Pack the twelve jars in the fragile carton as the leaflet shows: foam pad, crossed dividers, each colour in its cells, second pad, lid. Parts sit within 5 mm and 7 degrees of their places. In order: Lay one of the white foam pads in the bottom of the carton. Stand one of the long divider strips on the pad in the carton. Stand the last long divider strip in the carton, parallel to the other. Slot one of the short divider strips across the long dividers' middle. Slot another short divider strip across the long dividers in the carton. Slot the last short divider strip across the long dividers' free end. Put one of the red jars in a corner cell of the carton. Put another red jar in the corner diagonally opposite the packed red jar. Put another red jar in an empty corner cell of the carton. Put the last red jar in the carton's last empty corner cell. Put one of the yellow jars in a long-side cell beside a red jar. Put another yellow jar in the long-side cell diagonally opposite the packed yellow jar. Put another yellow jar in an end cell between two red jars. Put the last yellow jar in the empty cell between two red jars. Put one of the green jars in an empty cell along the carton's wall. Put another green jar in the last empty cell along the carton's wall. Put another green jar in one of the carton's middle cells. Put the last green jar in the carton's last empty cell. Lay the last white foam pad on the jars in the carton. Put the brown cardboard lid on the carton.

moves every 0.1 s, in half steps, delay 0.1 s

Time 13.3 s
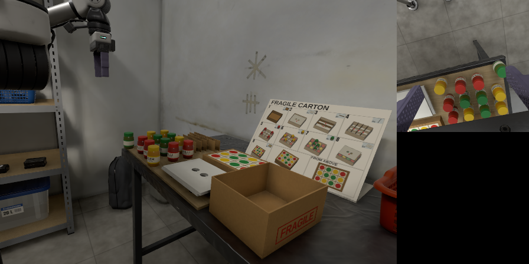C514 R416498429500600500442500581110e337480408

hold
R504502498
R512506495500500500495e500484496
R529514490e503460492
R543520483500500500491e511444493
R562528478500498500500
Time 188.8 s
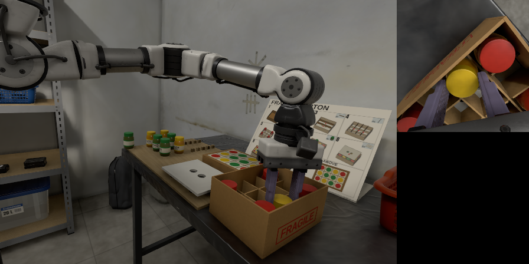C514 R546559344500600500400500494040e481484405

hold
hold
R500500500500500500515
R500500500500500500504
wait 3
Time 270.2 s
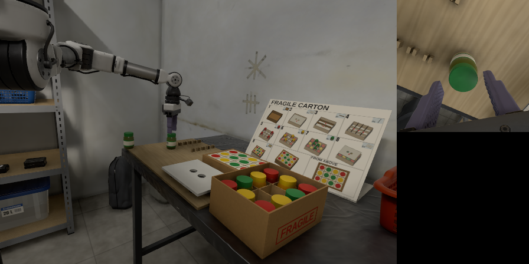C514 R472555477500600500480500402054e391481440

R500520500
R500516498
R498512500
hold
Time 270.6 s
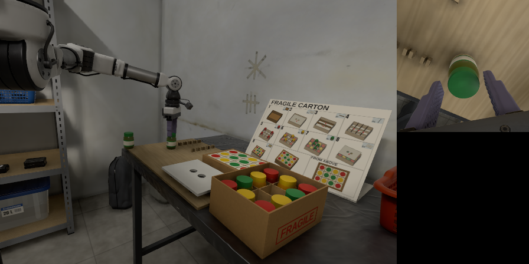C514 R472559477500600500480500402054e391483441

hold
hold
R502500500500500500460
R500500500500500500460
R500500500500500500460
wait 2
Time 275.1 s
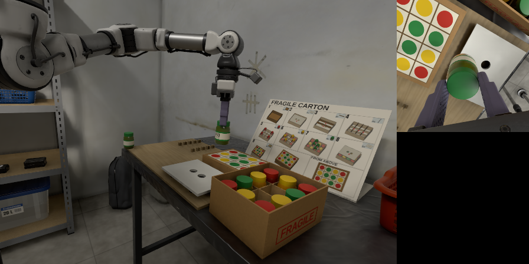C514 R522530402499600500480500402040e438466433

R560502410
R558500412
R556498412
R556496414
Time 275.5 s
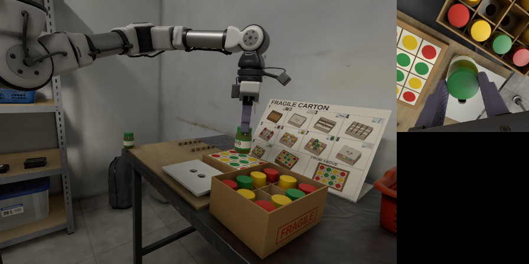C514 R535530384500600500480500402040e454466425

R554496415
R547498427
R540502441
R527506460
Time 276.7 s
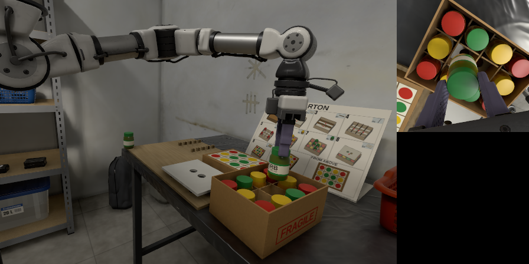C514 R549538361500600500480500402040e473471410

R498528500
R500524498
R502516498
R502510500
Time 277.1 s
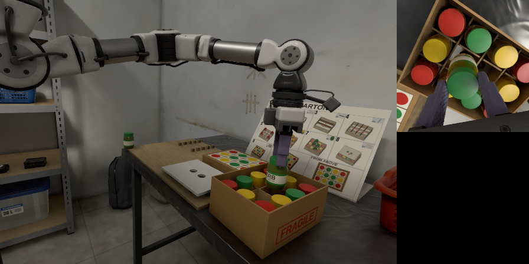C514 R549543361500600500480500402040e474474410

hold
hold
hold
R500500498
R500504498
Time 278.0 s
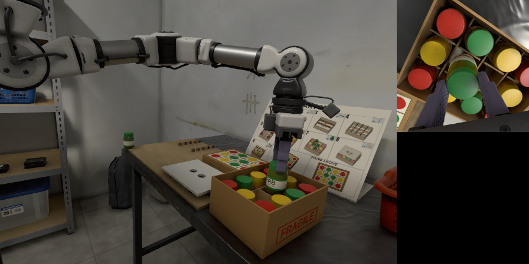C514 R549546361500600500480500402040e474475410

R500518500
R502516500
R500518502
R500518502
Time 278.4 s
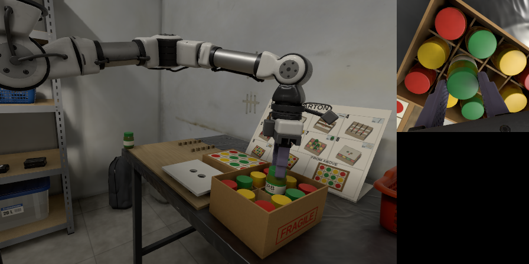C514 R549550361500600500480500402040e475477410

R498518502
R500516500
R500514498
R500512498
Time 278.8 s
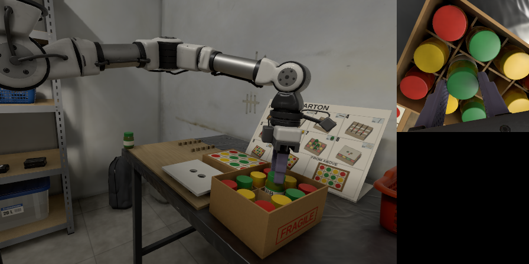C514 R549554362500600500480500402040e475479411

R498512500
R498512500
R498510500
R500510500
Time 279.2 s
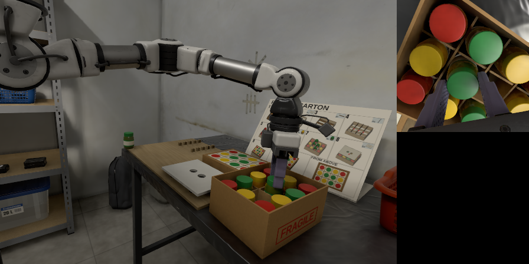C514 R549556361500600500480500402040e475480411

R500508500
R500506500
hold
hold
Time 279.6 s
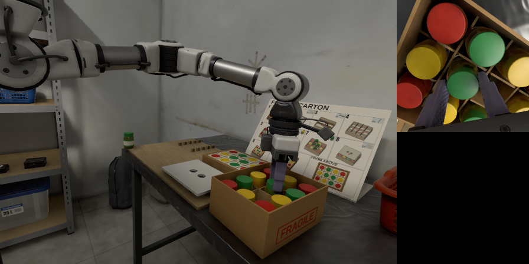C514 R549558361500600500480500402040e476481411

hold
R500500500500500500515
R500500500500500500506
hold
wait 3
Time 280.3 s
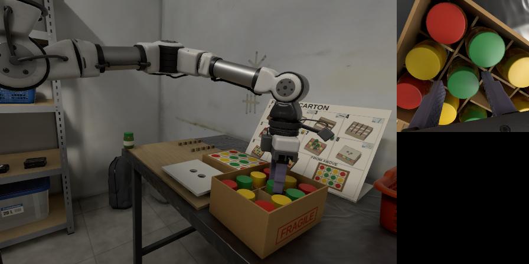C514 R549558361500600500480500402046e476481411

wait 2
R500496500
R500492500
R500484500
R500480500
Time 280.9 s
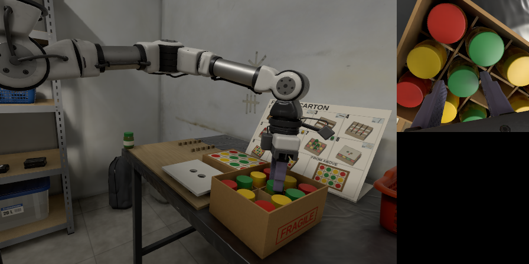C514 R549557361500600500480500402046e476481411

R500476500
R500472500
R500464500
R498456502
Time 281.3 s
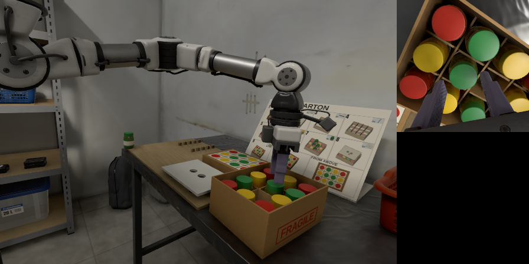C514 R549552361500600500480500402046e475479411

R487454513500506500500
R472458524500512500500
R447472546500520500500
R428490561500526502508
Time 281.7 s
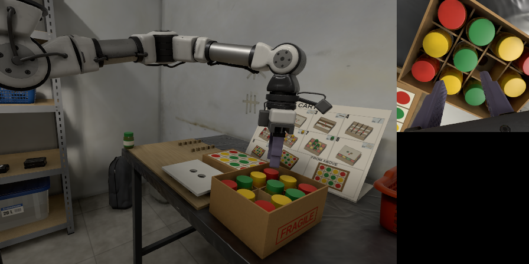C514 R546544365501600500475500403046e472474413

R415500574500528502500
R413502574500530500500
R415500574500530500500
R417500572500532502500
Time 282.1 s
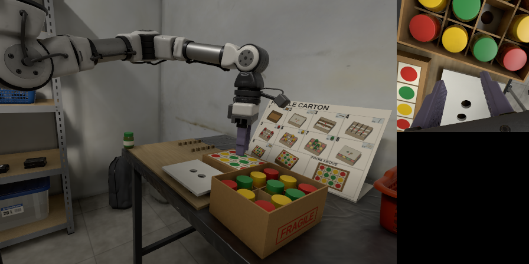C514 R529543379501600500456500410051e455471426

R419502575500530502500
R417502574500530502500
R413502574500530500500
R411504574500530500500
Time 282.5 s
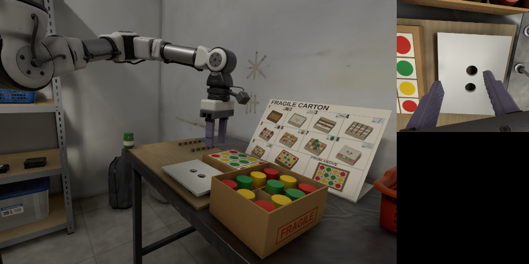C514 R512543394500600500438500422054e436471435

R413504574500530500500
R415504574500530502500
R417502574500530502500
R417500576500530502500
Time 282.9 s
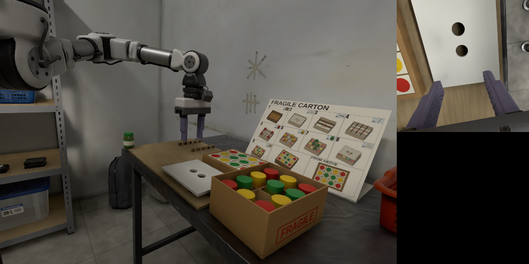C514 R494544408501600500423500437054e413472440

R418500579502532502500
R418502579502532502500
R417502576500530500500
R415500576500530500500
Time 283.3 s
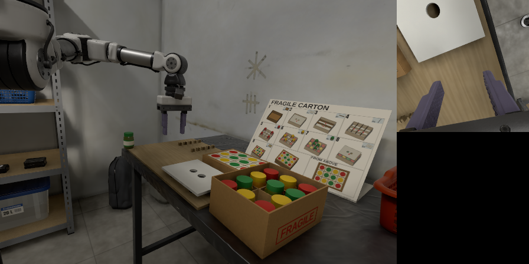C514 R478544424500600500411500455054e392474439

R415500576500530500500
R415502574500530502500
R415504574500530502500
R415504574502532500500
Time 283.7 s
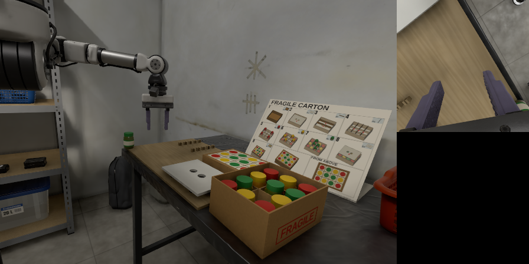C514 R460544439500600500403500474054e372477434

R415504574502532500500
R413502572500530500500
R413502572500530502500
R415500572500530502500
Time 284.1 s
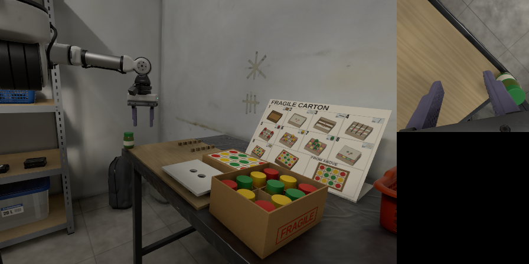C514 R443545453501600500400501496054e358480427

R421500569502530500500
R430504561500526500500
R445512546500520500500
R464520532500512502500
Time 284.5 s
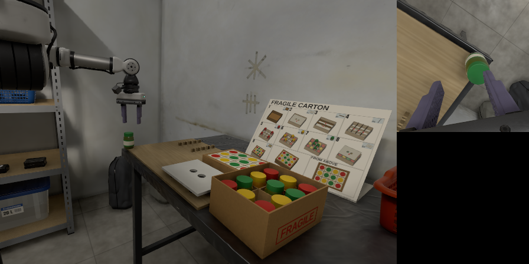C514 R428545467500600499401501515054e350482421

R481528519502506502500
R491532511502504500500
R496530506
R498524504
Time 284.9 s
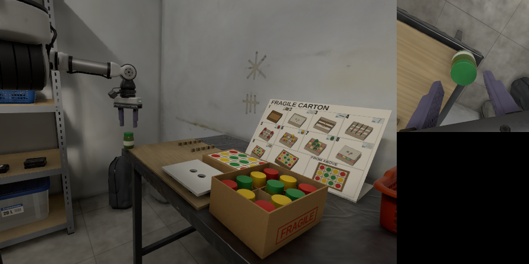C514 R424551470500600500402500520054e348485420

R500514500
R502506500
hold
hold
hold
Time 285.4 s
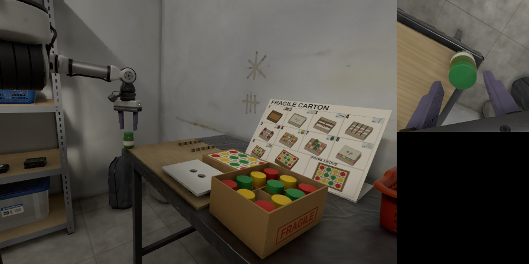C514 R424554470500600500402500520054e348487421

R500502500
R500508498
R502514498
R502518500
R502520500
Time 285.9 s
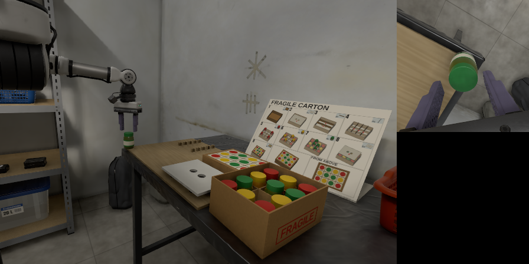C514 R424555470500600500402500520054e348488421

R500520500e502516502
R500516500
R500510502
R500504502
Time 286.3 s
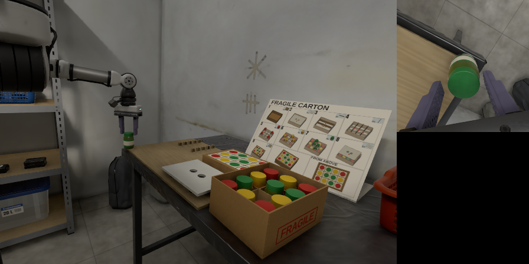C514 R424559470500600500402500520054e348490421

hold
hold
R500500500500500500460
R500500500500500500460
R500500500500500500460
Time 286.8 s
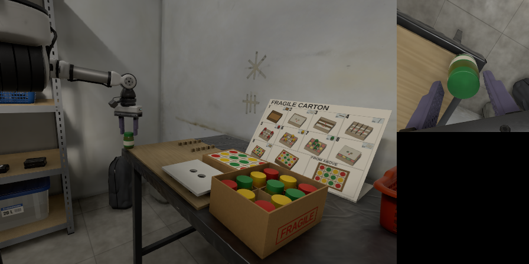C514 R424559470500600500402500520054e348491421

R500500500500500500460
R500500500500500500490
R500500500500500500490
R500500500500500500490
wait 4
R500494500
R500488500
R500480500
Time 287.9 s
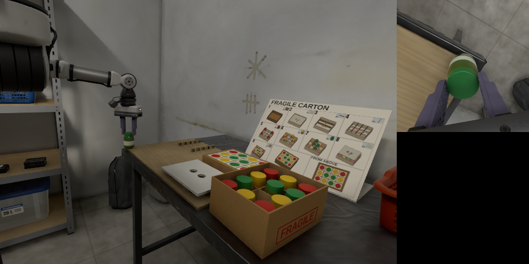C514 R424559470500600500402500520040e348490421

R498474500
R500462498
R502452498
R502436498
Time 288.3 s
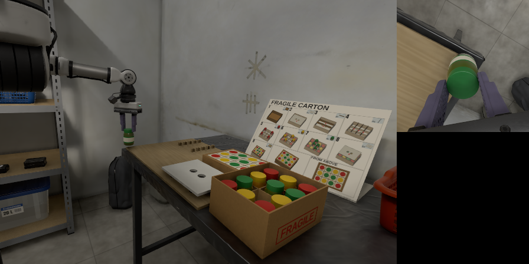C514 R424554470500600500402500520040e348488420

R500424500
R500418500
R502422498
R511436487
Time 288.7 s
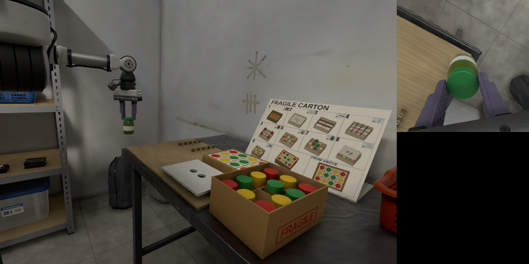C514 R424540470500600500402500520040e349481420

R524450474
R543470453
R560488438
R571498427
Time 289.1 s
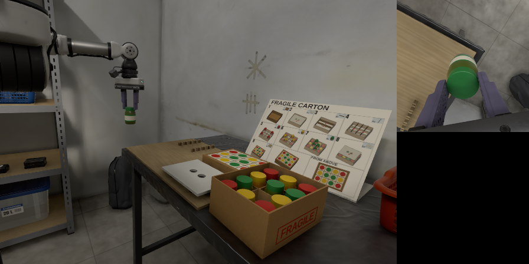C514 R428530465500600500402500520040e350475419

R575498425
R575498425
R575500427
R575500427
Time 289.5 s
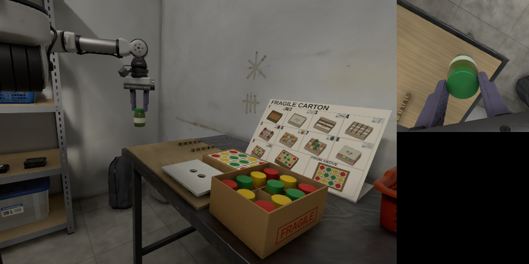C514 R443529450500600500402500520040e357472424

R575500427
R573500425
R571500425
R571500423
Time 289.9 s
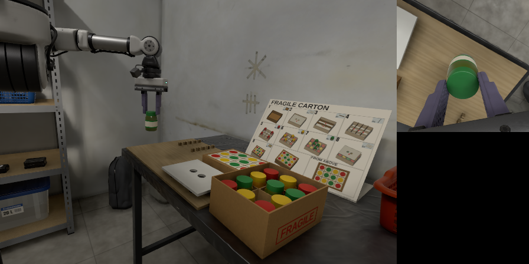C514 R458530436500600500402500520040e368469430

R571500423
R572500421
R574500421
R576500421
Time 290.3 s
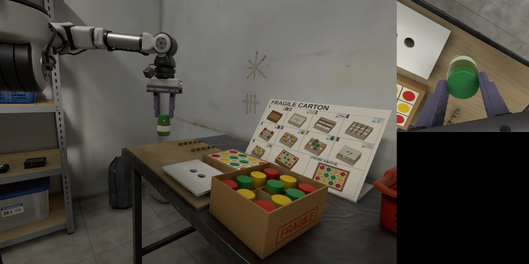C514 R473530420500600500402500520040e384466435

R575498423e605516523
R573500425
R571500427
R571498427500500500500
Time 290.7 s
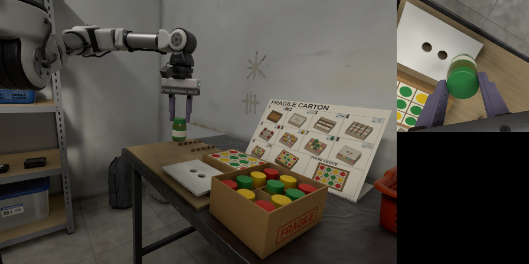C514 R488530405500600500402500520040e404467439

R573494423
R575496423
R575498423
R575500423
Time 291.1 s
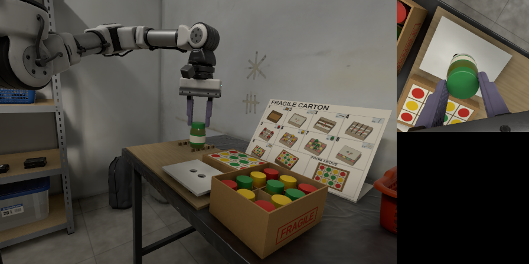C514 R503530390500600500402500520040e426465436

R576502421
R575502423
R573500423
R571498425
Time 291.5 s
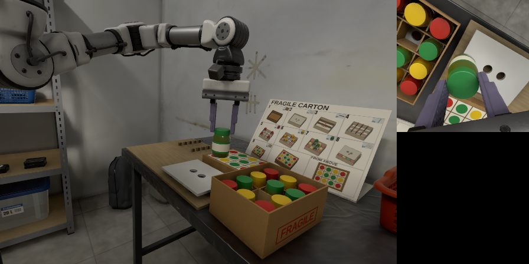C514 R518530374499600500402499520040e447465429

R569500425
R563500434
R552502445
R537506464
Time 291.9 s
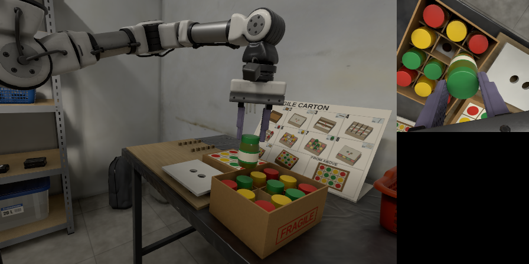C514 R532530359499600500402499520040e464466418

R523512480
R513518491
R506522494
R502524496
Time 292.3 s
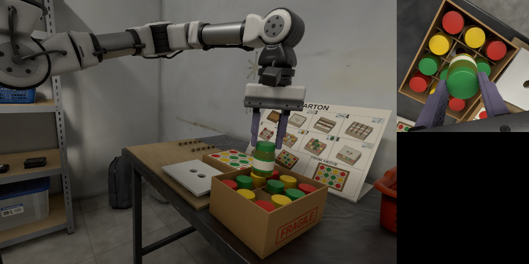C514 R538533354500600500402500520040e469468413

R500524500
R500526502
R498528502
R498528500
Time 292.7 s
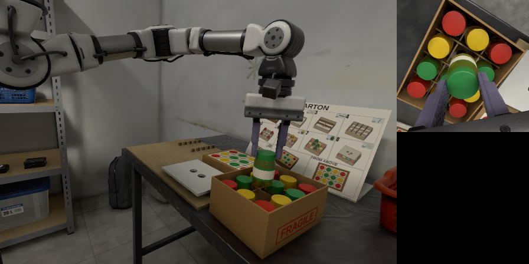C514 R538538354500600500402500520040e470471413

R500526500
R502522500
R500518498
R500510498
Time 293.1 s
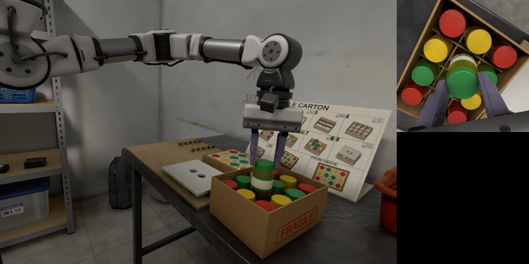C514 R538543354500600500402500520040e471473413

hold
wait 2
R500500502
R500504504
R502508504
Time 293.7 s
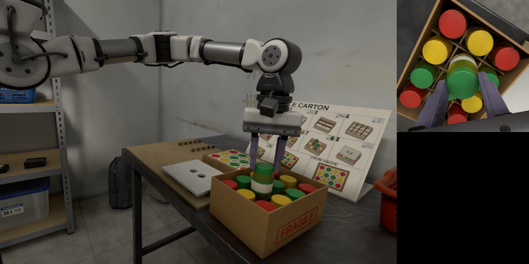C514 R538545354500600500402500520040e471474413

R502510502
R502514502
R500518502
R498520500
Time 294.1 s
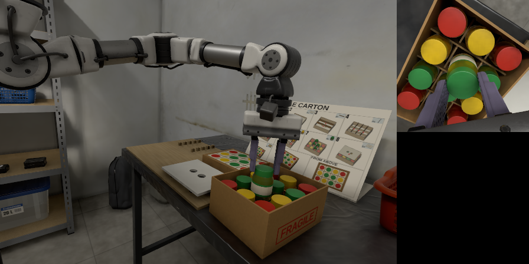C514 R539547354500600500402500520040e472475414

R498518498
R500518498
R500518500
R500518500
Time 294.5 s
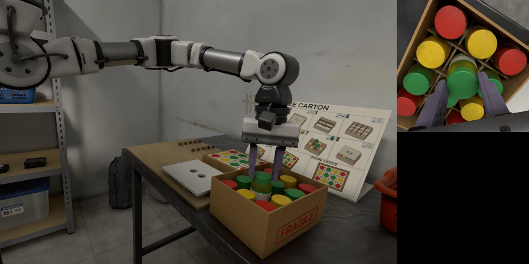C514 R538551354500600500402500520040e472477414

R500518500
R500516500
R500514500
R500512500
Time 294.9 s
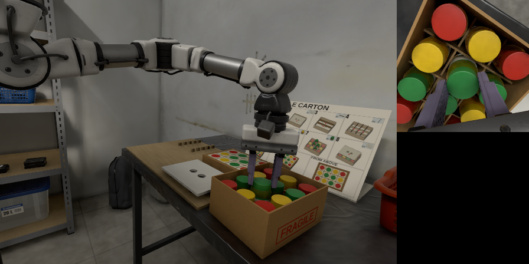C514 R538555354500600500402500520040e472479414

R500510500
R500510500
R500510500
R500510500
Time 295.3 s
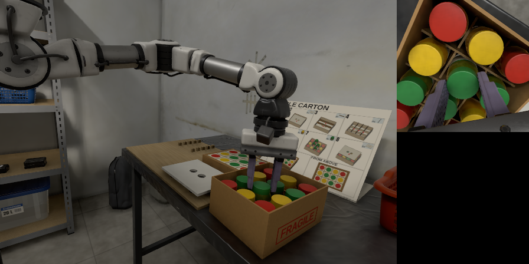C514 R538557354500600500402500520040e473480414

R500506500
hold
hold
R498502500500500500515
R498502500500500500506
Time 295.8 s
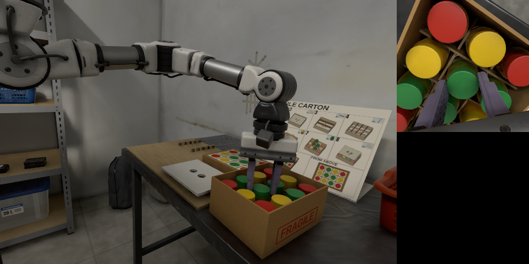C514 R538559354500600500402500520040e473481414

hold
hold
hold
hold
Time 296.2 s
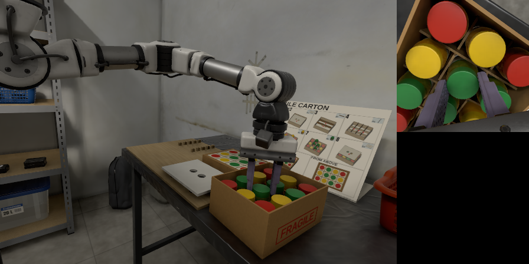C514 R538559354501600500402500520040e473481414

hold
hold
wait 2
R502492500
R502486500
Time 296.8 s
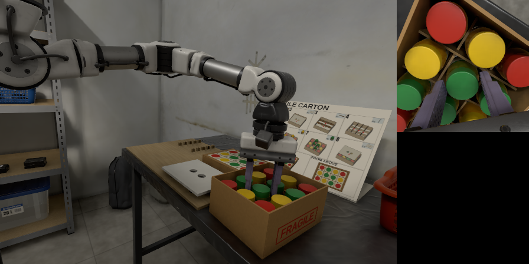C514 R538559354500600500402500520046e473481414

R500478500
R498474502
R498464502
R498456502500502500500
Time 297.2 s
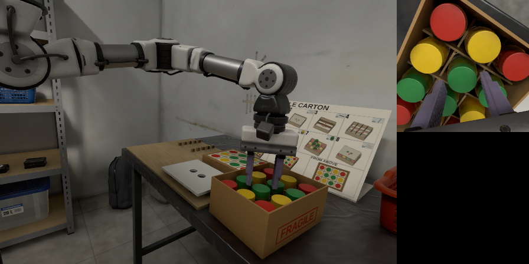C514 R538554355500600500402500520046e472479414

R489456513500508500500
R476466530500514500488
R459484549500522500500
R448496563500530500500
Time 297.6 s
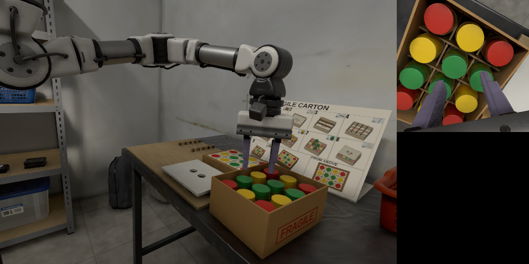C514 R535547358500600500404500526046e469475416

R441502570500534502500
R439502572500534502500
R439504572500534502500
R441504572500534500500
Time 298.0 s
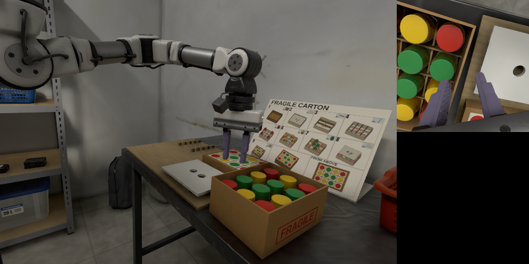C514 R523547372500600500412500548034e455474427

R443504574500534500500
R445504574500534500500
R445506574500534502500
R447508571502532502500
